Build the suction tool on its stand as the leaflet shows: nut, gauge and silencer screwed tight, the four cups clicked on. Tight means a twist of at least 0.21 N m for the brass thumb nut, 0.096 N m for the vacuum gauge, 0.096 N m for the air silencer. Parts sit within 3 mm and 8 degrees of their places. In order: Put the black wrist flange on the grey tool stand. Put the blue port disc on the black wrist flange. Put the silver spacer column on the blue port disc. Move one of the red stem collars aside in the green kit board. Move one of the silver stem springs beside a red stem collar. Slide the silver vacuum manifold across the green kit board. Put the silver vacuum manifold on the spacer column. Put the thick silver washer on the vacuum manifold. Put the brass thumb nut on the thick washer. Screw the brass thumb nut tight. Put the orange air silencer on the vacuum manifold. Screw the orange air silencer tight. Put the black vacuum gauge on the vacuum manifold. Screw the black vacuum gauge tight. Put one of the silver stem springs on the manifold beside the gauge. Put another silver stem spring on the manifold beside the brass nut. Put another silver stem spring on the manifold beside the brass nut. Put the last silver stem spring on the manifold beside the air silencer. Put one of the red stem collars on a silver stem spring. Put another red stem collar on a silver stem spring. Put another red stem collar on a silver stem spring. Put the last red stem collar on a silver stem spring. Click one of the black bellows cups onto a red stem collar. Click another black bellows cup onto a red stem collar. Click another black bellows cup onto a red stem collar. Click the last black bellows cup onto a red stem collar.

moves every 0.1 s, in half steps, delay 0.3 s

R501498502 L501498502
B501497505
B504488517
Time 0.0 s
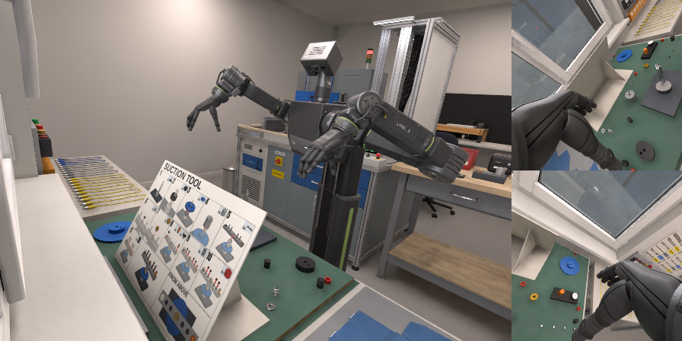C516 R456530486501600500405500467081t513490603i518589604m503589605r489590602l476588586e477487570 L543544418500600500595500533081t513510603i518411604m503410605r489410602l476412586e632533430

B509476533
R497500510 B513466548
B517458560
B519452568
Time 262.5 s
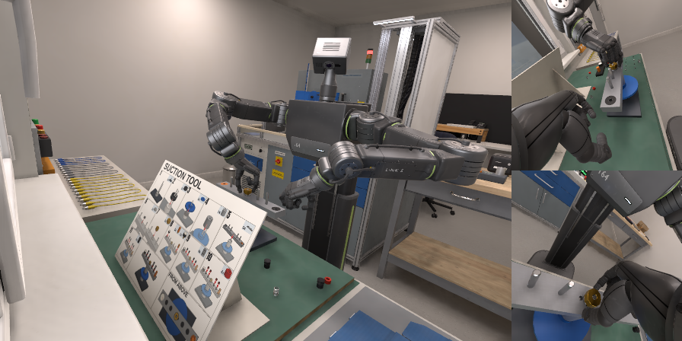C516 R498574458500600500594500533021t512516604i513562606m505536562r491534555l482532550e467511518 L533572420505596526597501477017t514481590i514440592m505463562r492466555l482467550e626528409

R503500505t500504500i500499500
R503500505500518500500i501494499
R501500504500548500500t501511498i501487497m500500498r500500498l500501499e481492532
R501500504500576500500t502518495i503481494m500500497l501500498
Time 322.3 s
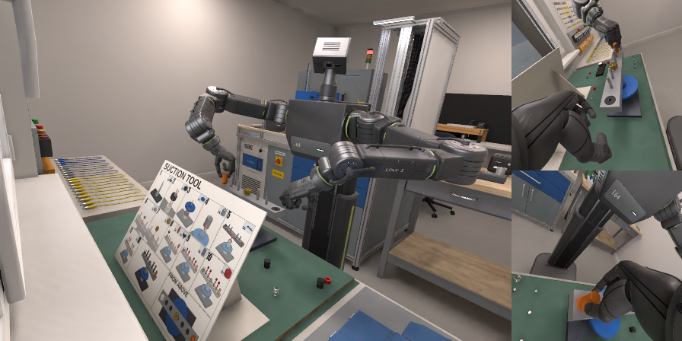C516 R477570482500600501599500514008t513524604i513553605m505536561r492533555l482533549e456506547 L533572420505596526597501477017t514481590i514440592m505463562r492466555l482467550e626528409

R497498503498646499500m500500497r500500498l500500498e506482599
R498498501498642499500e510478586
R499498502496630499500t503509497m500500497r500500498l500500498
R501498502494618498500e516456533
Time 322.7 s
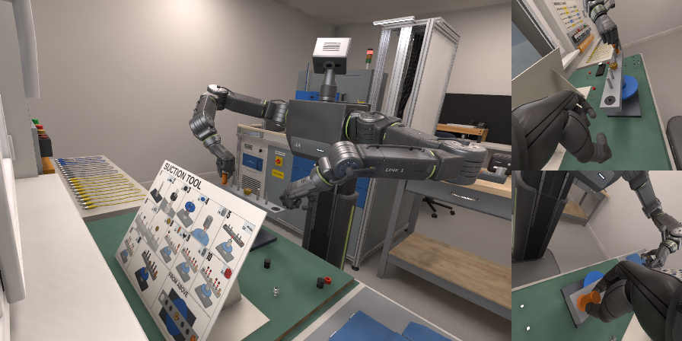C516 R476570482498600502589502455006t512525604i513553605m505536558r492533552l483533547e456503560 L533572420505596526597501477017t514481590i514440592m505463562r492466555l482467550e626528410

R503498503496610499500e509474519
R503498503496610499500t500509497m500501498r500501498l500501499
R501498502498614499500
R501496502496624501500
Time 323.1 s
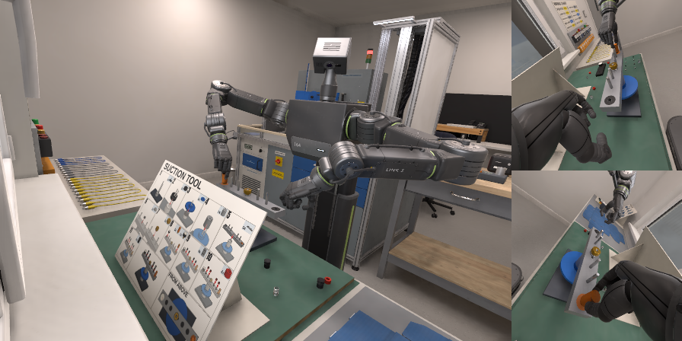C516 R476570482499600503534503406006t514526604i513553605m505536555r492533550l482533545e458498571 L533572420505596526597501477017t514481590i514440592m505463562r492466555l482467550e626528409

R499496502495634503500e491510427
R501496502497642503500t503509498r499501499l500501499e497492391
R501496502497640503500e518450360
R501496502499606504500
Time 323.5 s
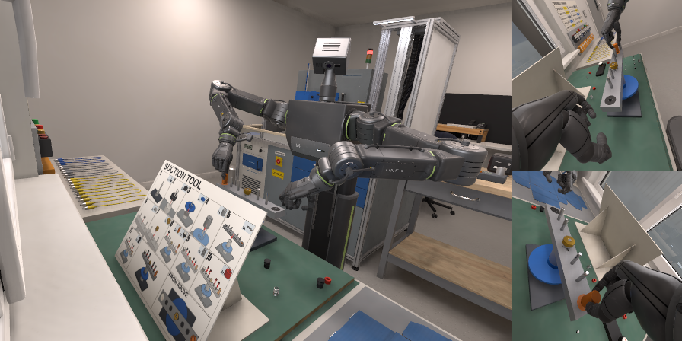C516 R476570483502600503472503404007t512526604i513553605m505537553r492534548l482534544e457499571 L533572420505596526597501477017t514481590i514440592m505463562r492466555l482467550e626528409

R501496502498562506500e518460426
hold
Rr500501499
hold
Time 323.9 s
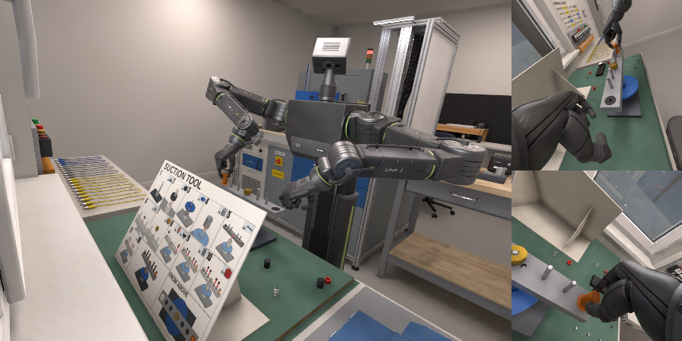C516 R476570483502600500414502449007t512526604i513553605m505537553r491535547l482535543e458495553 L532572420505596526597501477017t514481590i514440592m505463562r492466555l482467550e626528409

hold
Rt501506498i501493498
Rt500501500i500499500
Rt500499500i500501500
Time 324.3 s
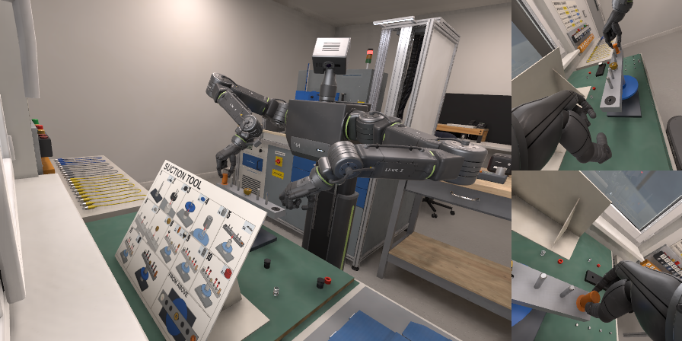C516 R476570483500600499409500459007t512525604i513553605m505537553r491535547l482535543e460493549 L533572420505596526597501477017t514481590i514440592m505463562r492466555l482467550e626528409

Rt500498500i500501500
Rt500498500i500502500
Rt500497500i500502500
Rt500497500i500504500
Rt500497500m500499503r500500501l500500501
Rm500499506r500498505l500499503
Rm500499506r500499504
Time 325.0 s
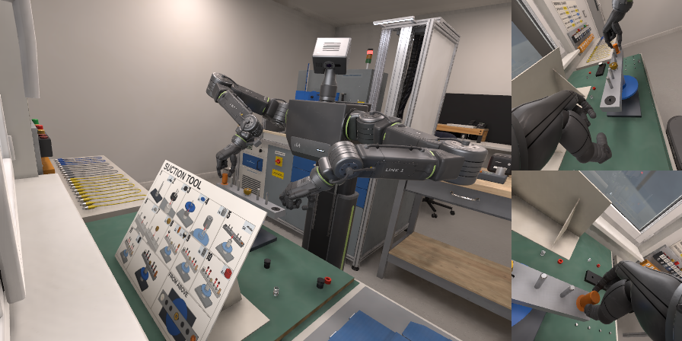C516 R476570483500600499409500459012t512522604i513556606m505537553r491536547l482535543e460492549 L533572420505596526597501477017t514481590i514440592m505463562r492466555l482467550e626528409

Rt501499500m500500505r500498504l501498505
Rm500500504r500500504
R499500502500480500500m500500502l500500502e500490515
R499500502501436498500m500500502r500501503l500500502
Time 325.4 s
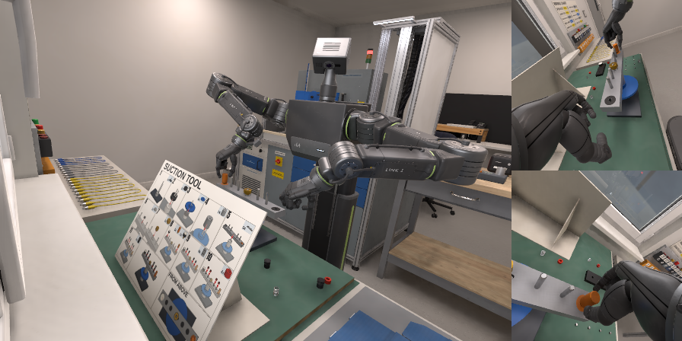C516 R476570483500600499409500459015t512520604i513559606m505536558r491534551l482534546e460492549 L533572420505596526597501477017t514481590i514440592m505463562r492466555l482467550e626528409

R501500502501394498500r500500502e482534609
R501500504501368498500e479562635
R500500506498360499500m500501501e488566627
R496498505498364501500
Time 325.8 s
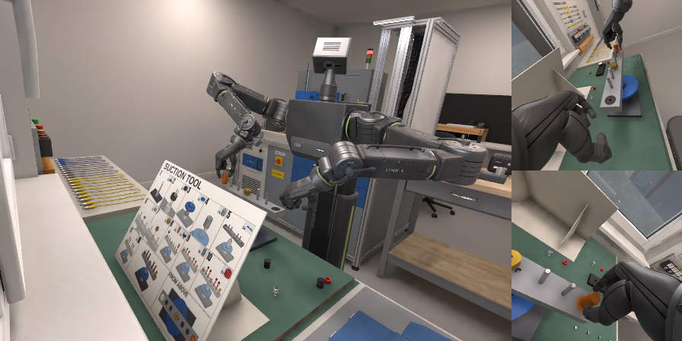C516 R476570482501600500418501443016t513520604i513560606m505536561r492534555l482533549e459492551 L533572420505596526597501477017t514481590i514440592m505463562r492466555l482467550e626528409

R499498504496372499500
R499496498494380498500e500514523
R497494495494386498500e492548508
R497496497494384498500
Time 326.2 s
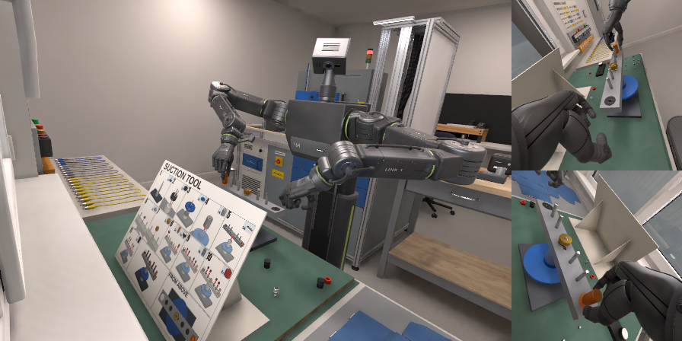C516 R476571483501600503471503404016t513520604i513560606m505537562r492534556l482533550e457500570 L532572420505596526597501477017t514481590i514440592m505463562r492466555l482467550e626528409

R499496502497372497500
R501496502497362495500
R506496500497356495500e489538412
R507496498497354495500e495522391
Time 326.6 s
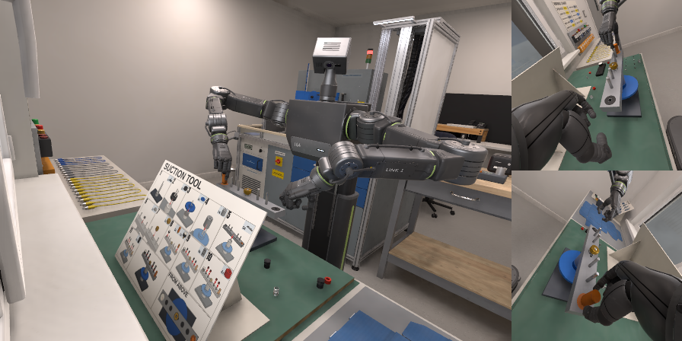C516 R476571483499600503544503410016t513520604i513560606m505537563r492534556l482533550e457505573 L533572420505596526597501477017t514481590i514440592m505463562r492466555l482467550e626528409

R505496497499354498500e505486375
R502496499501374498500e513464383
R502496501501418498500
R501496502502460501500
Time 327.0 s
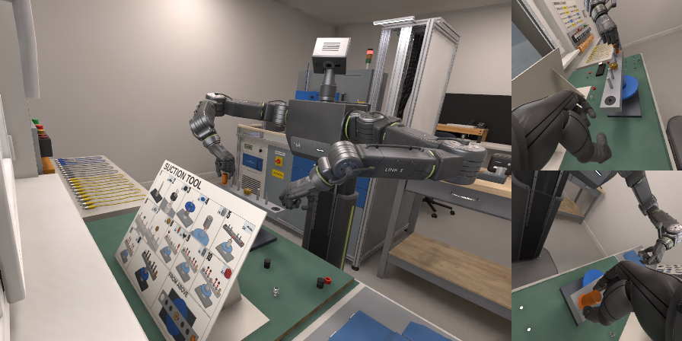C516 R476570482499600501595501470016t513520604i513560606m505537563r492534556l482533550e455512562 L532572420505596526597501477017t514481590i514440592m505463562r492466555l482467550e626528409

hold
hold
hold
hold
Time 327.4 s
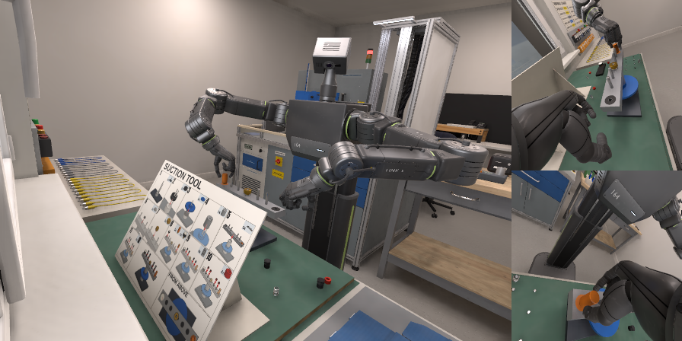C516 R477570482500600500599500515016t513520604i513560606m505537563r492534556l482533550e456508548 L533572420505596526597501477017t514481590i514440592m505463562r492466555l482467550e626528409

R501500502500500500500
R501500502t500504501i500494500
Re502494494
R501500502t500504500i500494500
Rt500506500i500495500
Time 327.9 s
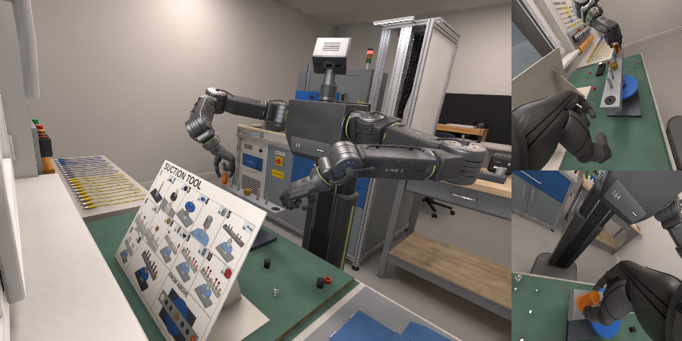C516 R476570482499600501599500516016t513520604i513560606m505537563r492534556l482533550e456507547 L533572420505596526597501477017t514481590i514440592m505463562r492466555l482467550e626528410

Rt500504499i500495499
Rt500508498i501491497m500500498r500500498l500500499
Rt501512496i502487495m500500497l501500498
Rt501512496r500500497
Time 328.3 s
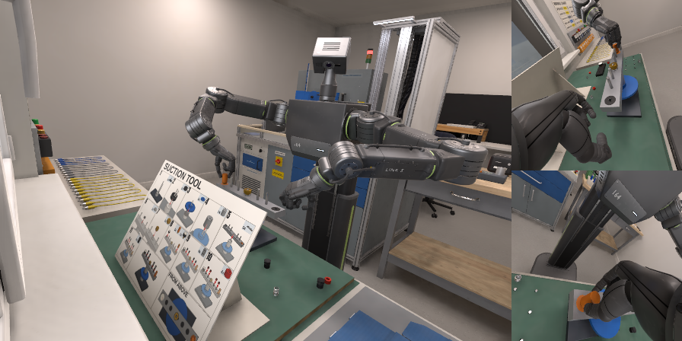C516 R477570482500600501599500516009t513524605i513554606m505537563r492534556l482533550e456506547 L533572420505596526597501477017t514481590i514440592m505463562r492466555l482467550e626528410

Rt501513496i502487496m500500497l501500498
Rr500500498l501500498
R501498502500520500500m500500497r500500498
R501498502500564500500r500500498l500500498e495490548
R501500502500606500500
R499498504500632500500m500500498r500500498l500500498
R499498504498642499500
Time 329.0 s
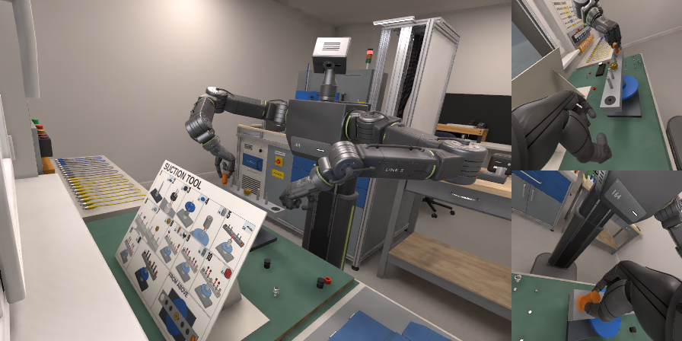C516 R477570482500600501599500514007t513525604i513552605m505537558r492534552l483533547e456506547 L533572420505596526597501477017t514481590i514440592m505463562r492466555l482467550e626528409

R499500504498646499500e508478600
R499500502498640499500m500500498r500501498l500501499e512470578
R499500502496628499500
R501500502496614499500e513462527
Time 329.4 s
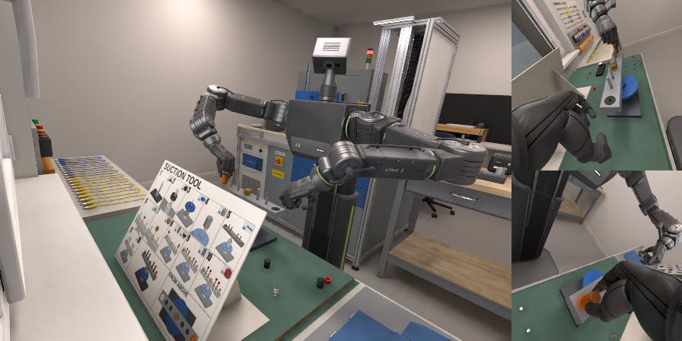C516 R476570482499600502592502461007t512525604i513553606m505537556r492533550l482533545e456504561 L533572420505596526597501477017t514481590i514440592m505463562r492466555l482467550e626528410

R503500503496608499500e506484514
R503500503498608499500
R499500502498616501500
R499498502498628501500
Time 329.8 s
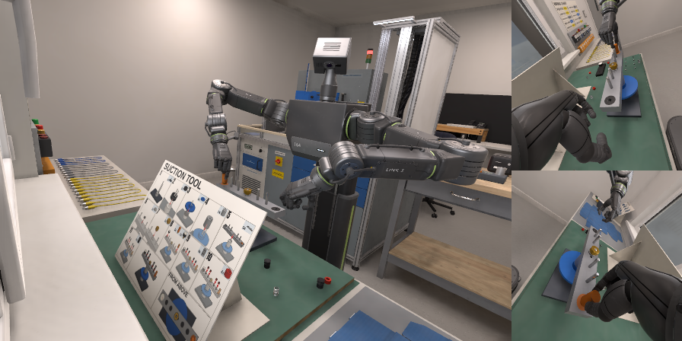C516 R476571482500600502531502405007t513526604i513553606m505537554r492534548l482534544e458497571 L533572420505596526597501477017t514481590i514440592m505463562r492466555l482467550e626528409

R499498502495638503500t503510497m500501499r500501499l500501499e491512421
R499498502497644503500e501484382
R499498502497634503500e519450362
R499498502499596504500
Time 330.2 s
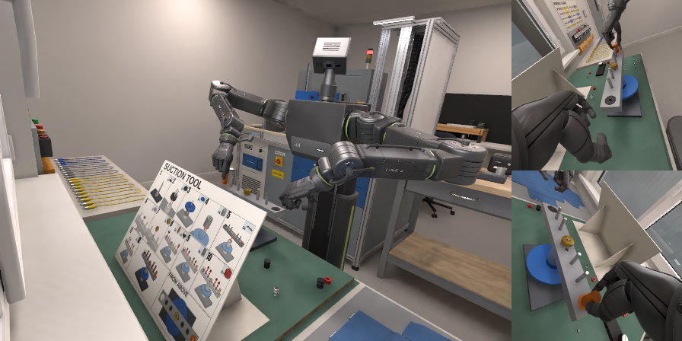C516 R476571483502600502468503405006t512526604i513554606m505537554r492534548l482534544e457499570 L533572420505596526597501477017t514481590i514440592m505463562r492466555l482467550e626528409

hold
R501498504501520504500
hold
hold
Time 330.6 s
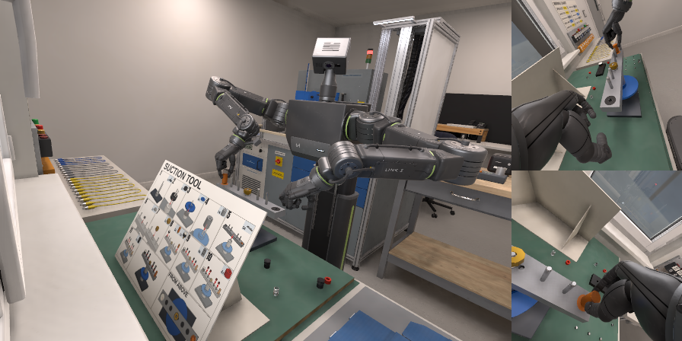C516 R476570483502600500416502446007t513526604i513553606m505538553r492535547l482535543e458495552 L532572420505596526597501477017t514481590i514440592m505463562r492466555l482467550e626528409

Ri502487496r499501500
R501498502t500505499i501494499r500501500
Rt499500500i500501500r500499500
Rt500499500r500499500
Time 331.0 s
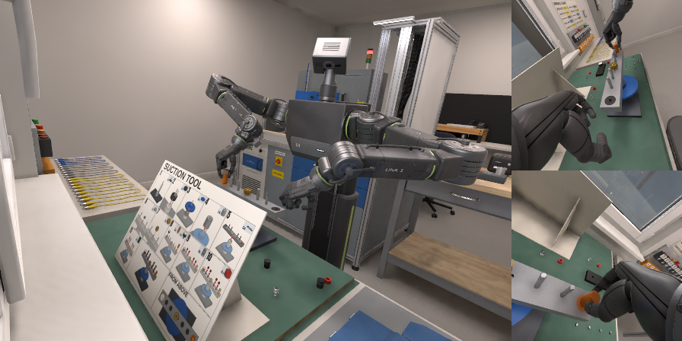C516 R476570483500600500409500459007t513525604i513553606m505538553r492535547l482535543e459494549 L533572420505596526597501477017t514481590i514440592m505463562r492466555l482467550e626528409

Rt500498500i500501500
Rt500498500i500502500
Rt500497500i500503500
Rt500496500i500505499m500500503r500500502l500498502
Rm500500505r500499505l500498505
Ri500502500r500499504
Rm500500505l500500502
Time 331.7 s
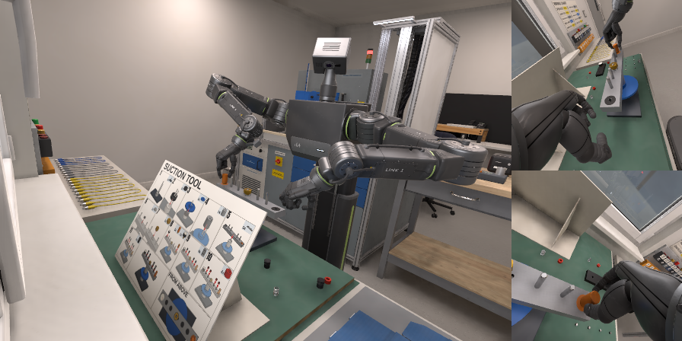C516 R476570483500600500409500459012t513523604i513556606m505538553r492535547l482535543e459493549 L533572420505596526597501477017t514481590i514440592m505463562r492466555l482467550e626528409

Rm500499504r500500502l501500501
Rm500499504l501500501
R499500502500472500500m500500502l500500502e502484521
R501500502501428498500m500500501r500500502l500500501
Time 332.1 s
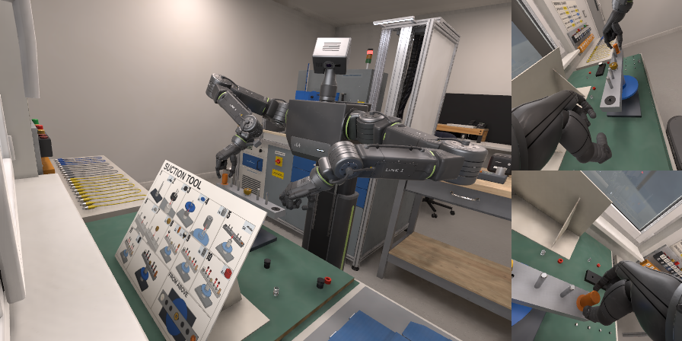C516 R476570483500600500409500459017t513519604i513560606m505538558r492534552l482533547e459493549 L533572420505596526597501477017t514481590i514440592m505463562r492466555l482467550e626528409

R501500502501386498500m500500501l500500502e486528612
R503498505501364498500r500500502e482560634
R498498506498360499500e487568623
R496498505496366499500
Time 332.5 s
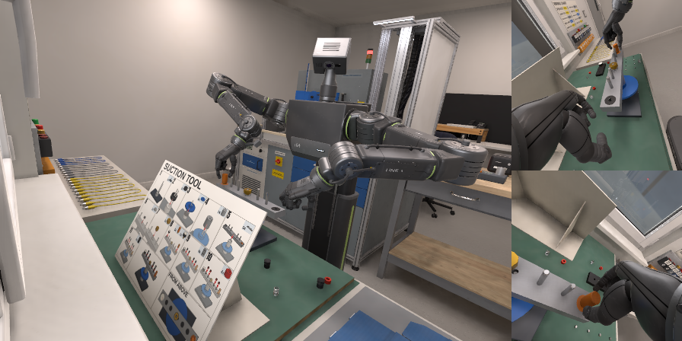C516 R476571482501600500415501447017t513519604i513560606m505537562r492534553l482533549e459492552 L533572420505596526597501477017t514481590i514440592m505463562r492466555l482467550e626528409

R498498501496374499500
R499496498494382498500e501508519
R499494496494386498500
R499496498494382498500
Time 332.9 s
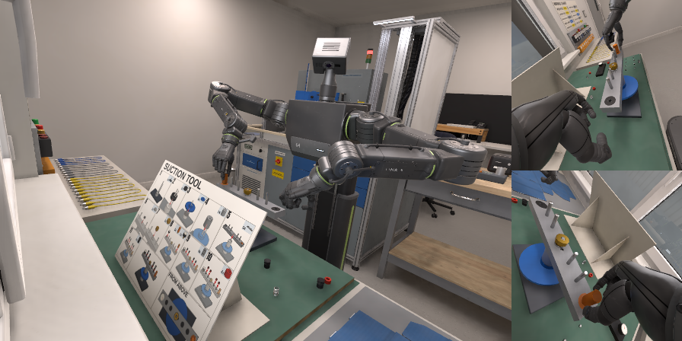C516 R476571483501600503475503403016t513519604i513560606m505537562r492534555l482533550e457500571 L532572420505596526597501477017t514481590i514440592m505463562r492466555l482467550e626528409

R500496500497370497500
R502496501497360495500e485554434
R506496500497354495500
R507496498499354496500e496526387
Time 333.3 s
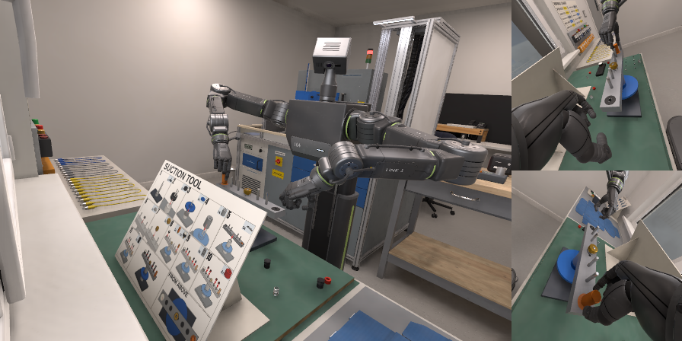C516 R476571483499600503540503408016t513519604i513560606m505537562r492534555l482533550e457503572 L533572420505596526597501477017t514481590i514440592m505463562r492466555l482467550e626528409

R507498498499354496500e507492375
R504496499501382496500e514472390
R502496501501426498500
R501496502
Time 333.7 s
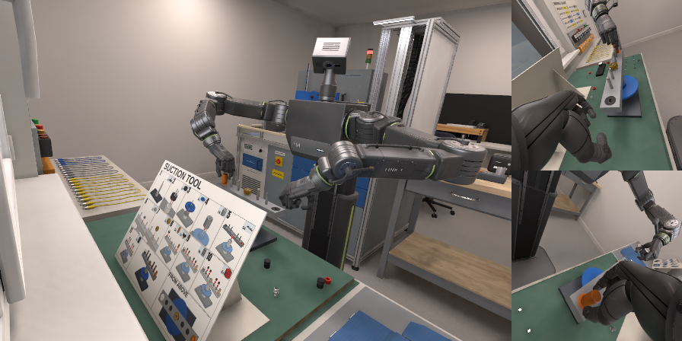C516 R476571482499600501593502464016t513519604i513560606m505537562r492534555l482533550e455511561 L532572420505596526597501477017t514481590i514440592m505463562r492466555l482467550e626528409

hold
hold
hold
hold
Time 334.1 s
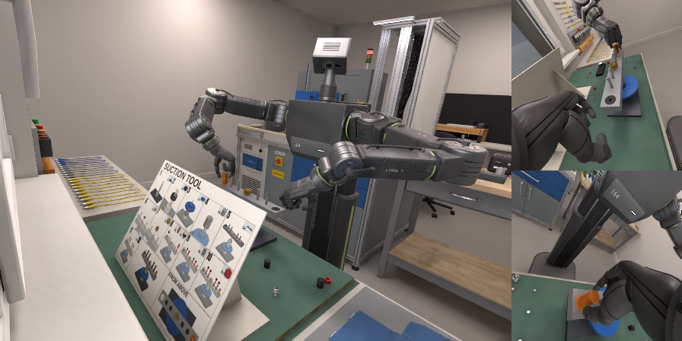C516 R477570482500600500599500515016t513519604i513560606m505537562r492534555l482533550e456507547 L533572420505596526597501477017t514481590i514440592m505463562r492466555l482467550e626528409

Ri500498499
Rt500505500i500494499
Re502492492
R499498502
Rt500504500i500497500
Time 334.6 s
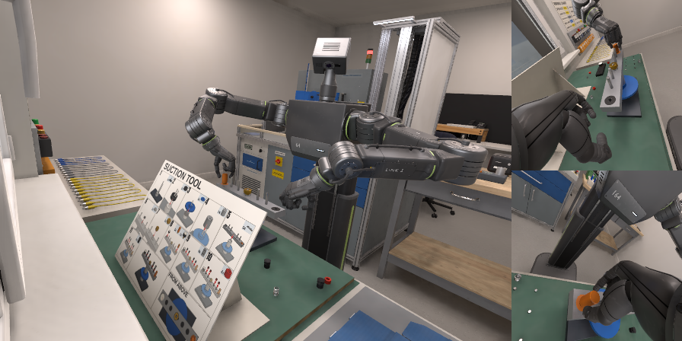C516 R477570482500600500599500516016t513519604i513559606m505537562r492534555l482533550e456507547 L533572420505596526597501477017t514481590i514440592m505463562r492466555l482467550e626528410

R499500502t500504500
Rt500502500i500502500
Rt500503499i500497499
Rt500508498i501492498m500500498r500500498l500500498
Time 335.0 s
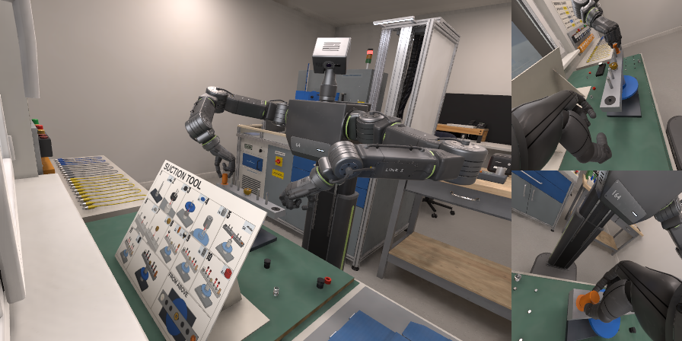C516 R477570482500600500599500516010t513524604i513555605m505537562r492534555l482533550e457506546 L533572420505596526597501477017t514481590i514440592m505463562r492466555l482467550e626528410

R501500502500528500500t500511496i501489497m500500497l501500498
R501498502500574500500t501511497r500500497e493492554
R499498504500614500500t501511496i502489497m500500497l501501498
R499498504500636500500t501511497r500500498l501500498
R501500504500642500500m500500497r500500498l500500498
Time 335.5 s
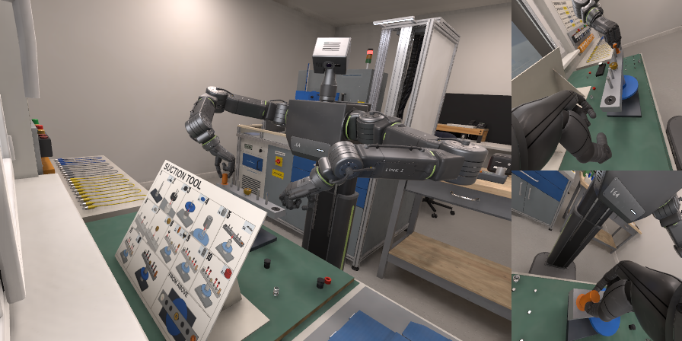C516 R476570482500600501600500509007t513526604i513553605m506537560r492534554l482533549e456506547 L533572420505596526597501477017t514481590i514440592m505463562r492466555l482467550e626528409

R501500504498646499500i501489497r500500498l500500498e509478596
R499500502498638499500e513466574
R501498502496622499500t503510497m500500498r500500498l500500498e516456540
R501498502496608499500e513462522
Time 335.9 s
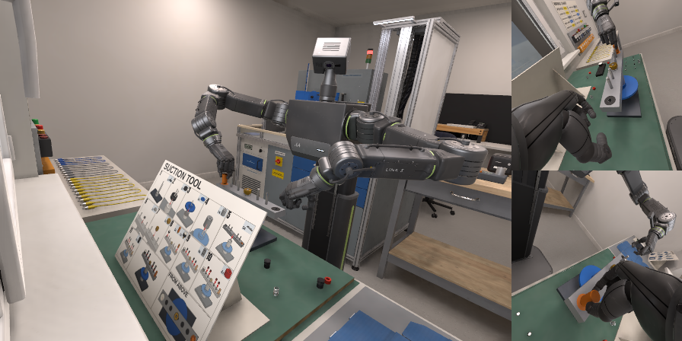C516 R476571482499600502579502439006t512527604i514554605m506537557r492534551l483533546e456503562 L533572420505596526597501477017t514481590i514440592m505463562r492466555l482467550e626528410

R503500503496604499500
R504500501498606499500m500500498r500501498l500501499
R502498501498612501500
R500498500498624501500
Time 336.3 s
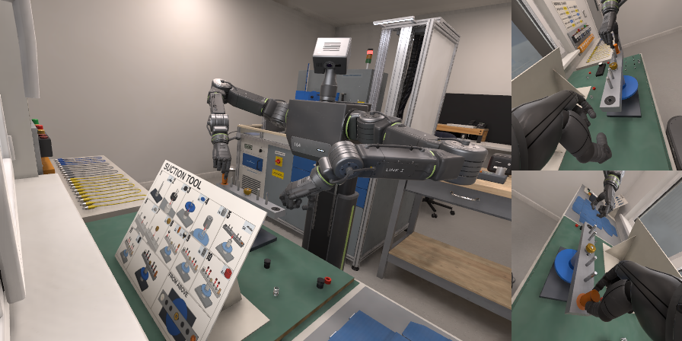C516 R476571482500600502522502402006t513527604i513554605m506537555r492534549l482533544e458497571 L533572420505596526597501477017t514481590i514440592m505463562r492466555l482467550e626528409

R500498500495636503500
R500498500497644503500m500501499r499501499l500501499e501484382
R502496501497636503500e519450362
R500496500499596504500
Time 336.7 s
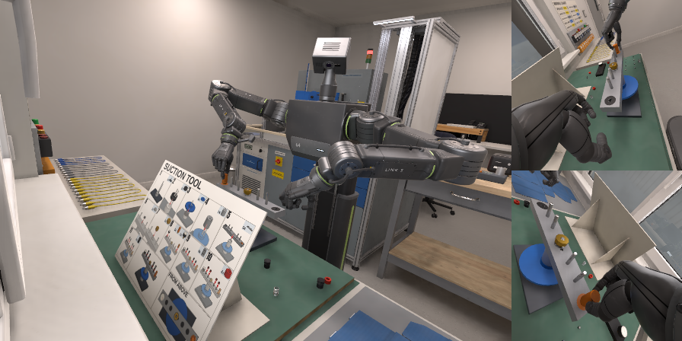C516 R476571483501600502468503405006t512527604i513554605m506537553r492534548l482534543e457498570 L533572420505596526597501477017t514481590i514440592m505463562r492466555l482467550e626528409

Re518466436
R499498502501520502500
Rt505512497r500501500
hold
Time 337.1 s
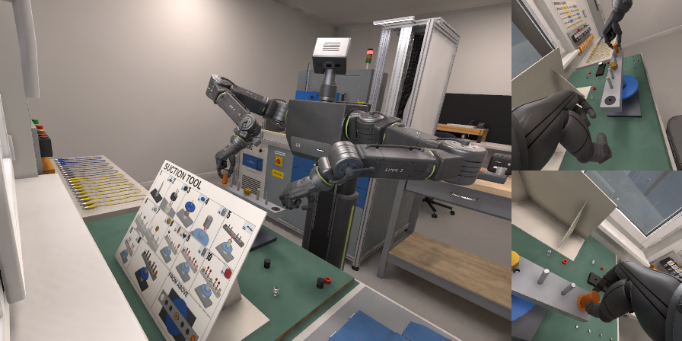C516 R476570483502600499413501451007t512526604i513553605m506538552r491535547l482535543e459494552 L533572420505596526597501477017t514481590i514440592m505463562r492466555l482467550e626528409

Rt504511497i501491497
Rt501506499i500496499
Rt499500500i500501500r500499500
Rt499499500
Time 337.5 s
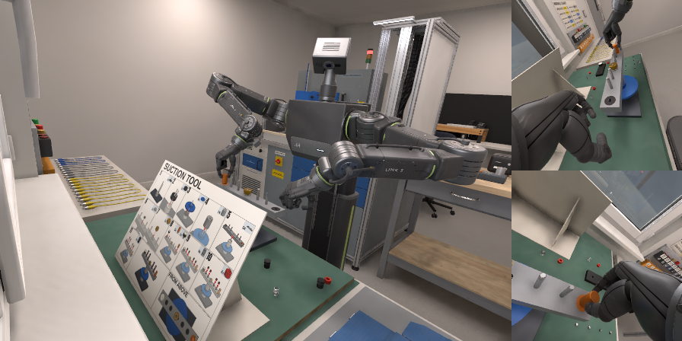C516 R476570483501600499409500459007t512525604i513553605m506538552r491536547l482535543e460492549 L533572420505596526597501477017t514481590i514440592m505463562r492466555l482467550e626528409

Rt500499500i500502500
Rt500498500i500502500
Rt500497500i500503500
Rt500496499i500503500
Rt501497500i500503500m500499502r500500501l500500501
Rm500499505r500499505l500498504
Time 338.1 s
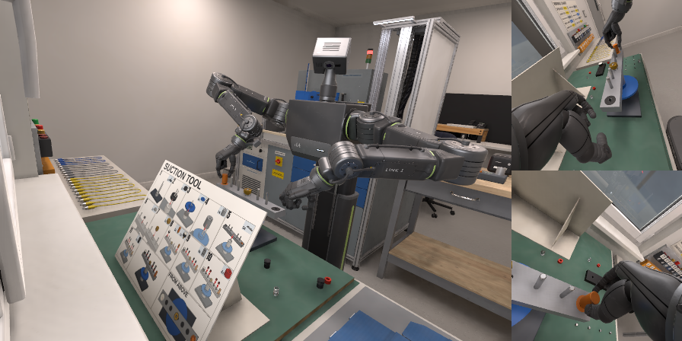C516 R476570483501600500409500459012t511523605i513555605m506538552r491535547l482535543e460492549 L533572420505596526597501477017t514481590i514440592m505463562r492466555l482467550e626528409

Ri500502500r500499504l500499503
Rm500500505l501499505
Rm500500505r500500502
R501498502500472500500l501499503e500488521
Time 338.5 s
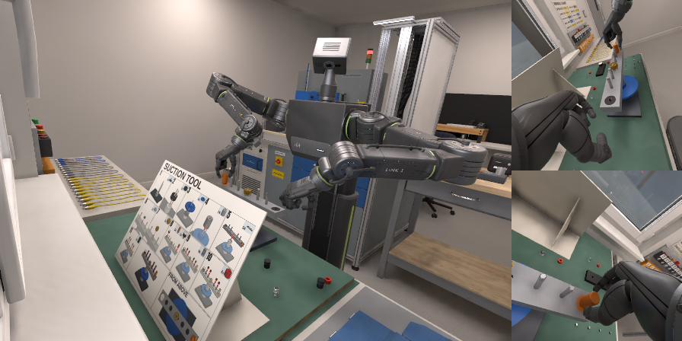C516 R476570483501600500409500459016t512519604i513558605m506537556r492534550l481534545e460492549 L533572420505596526597501477017t514481590i514440592m505463562r492466555l482467550e626528409

R501498502500428500500m499500503r500500502l500499502
R503498503500386500500r500500502l500500501e480540617
R502498507500364500500l500500501e481564638
R498498508498362499500r500500502e488566625
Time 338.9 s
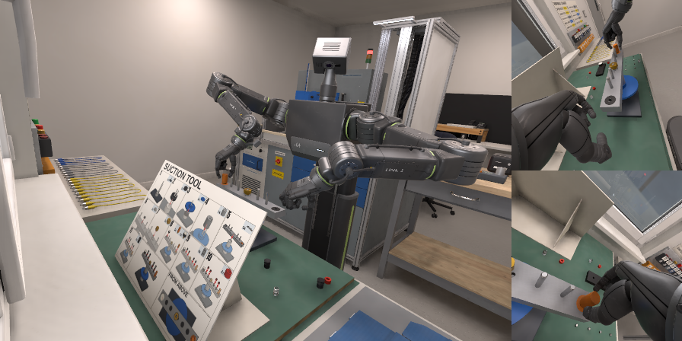C516 R476570483501600500412501453017t512519605i513560605m506537561r492534552l482533549e460492549 L533572420505596526597501477017t514481590i514440592m505463562r492466555l482467550e626528409

R496498505496366499500e501530587
R498498501496374499500
R499496498496380499500e500510516
R497494495494386498500
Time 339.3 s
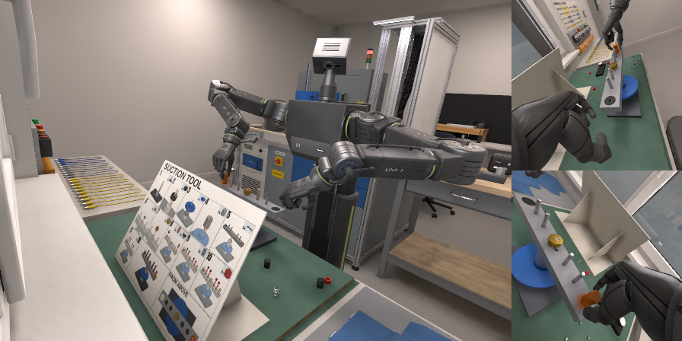C516 R476571483501600503466503406017t512519605i513560605m505537562r492534555l482533550e457498567 L533572420505596526597501477017t514481590i514440592m505463562r492466555l482467550e626528409

R499496498497382497500
R500498500497370497500
R504496501497360495500e485556434
R506496500497354495500
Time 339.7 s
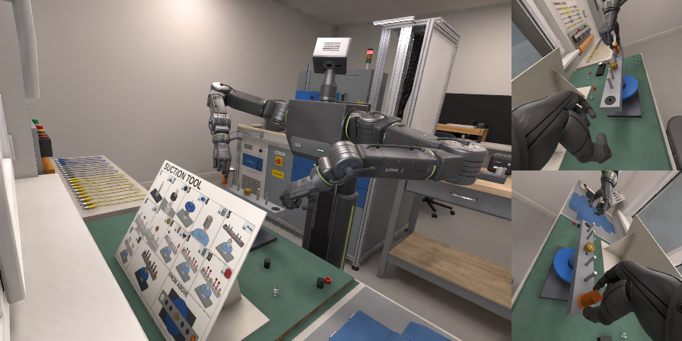C516 R476570483499600503532503405017t512519605i513560605m505537562r492534555l482533550e457501573 L533572420505596526597501477017t514481590i514440592m505463562r492466555l482467550e626528409

R506496500497354495500e496522393
R506498500499354496500e507488375
R504498501501382496500e513472392
R502496501502426499500
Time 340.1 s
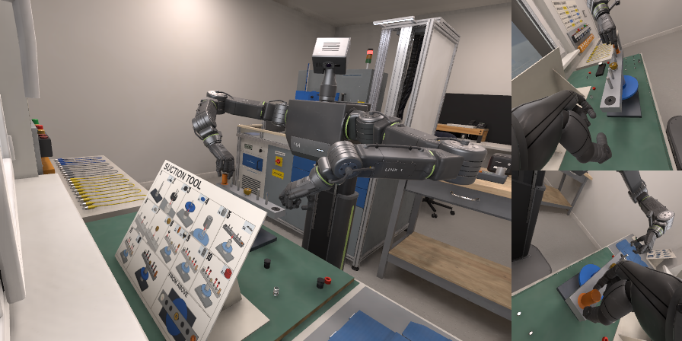C516 R476570483498600502584502446017t512519605i513560605m505537562r492534555l482533550e455509565 L532572420505596526597501477017t514481590i514440592m505463562r492466555l482467550e626528409

hold
hold
hold
hold
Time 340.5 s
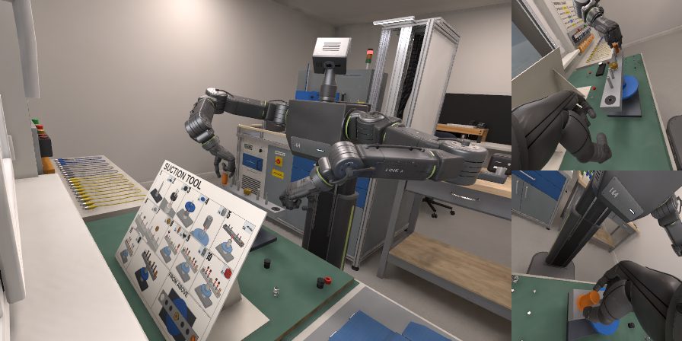C516 R476570482500600500599500514017t512519605i513560605m505537562r492534555l482533550e456507548 L533572420505596526597501477017t514481590i514440592m505463562r492466555l482467550e626528409

R501500502
Rt500501500
Rt501506500i500495500
R501502502i500491500e502494492
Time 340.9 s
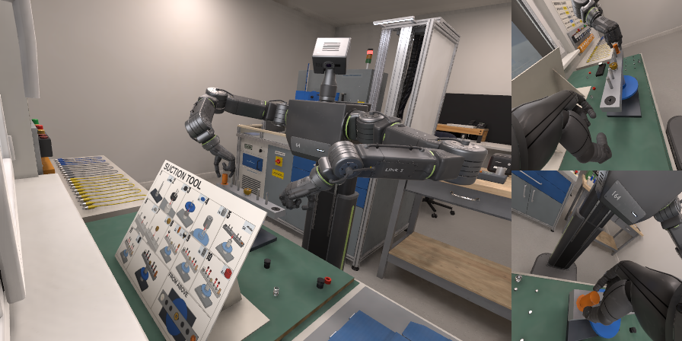C516 R476570482500600501599500516017t512519605i513560605m505537562r492534555l482533550e456507547 L533572420505596526597501477017t514481590i514440592m505463562r492466555l482467550e626528409

Rt500505500i499496500e503492490
Rt500504500i500495500
R500500500500528500500t500503499i500497499
R499500502499572502500t500507498i501492498m500500499r500500499l500500499e493494556
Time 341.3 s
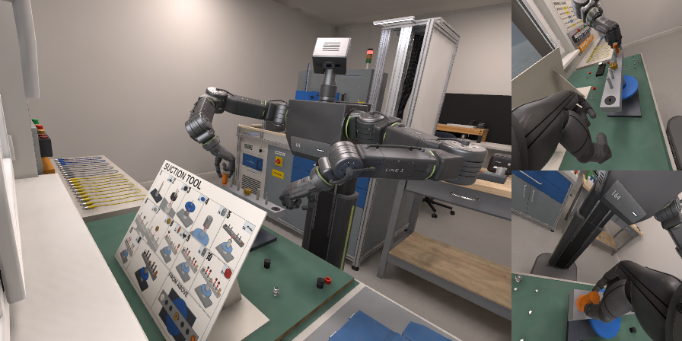C516 R477570482500600501599500516010t513524605i513555605m505537562r492534555l482533550e456507547 L533572420505596526597501477017t514481590i514440592m505463562r492466555l482467550e626528409

R501500502499612502500t501511496i502489496m500500497r500500497l501500498
R501500504498634499500t501511496i502489496
R501500504498642499500t502511497i502488496m500500497l501500498
R499500504498644499500i501489497m500500497r500500498l501500498e507482593
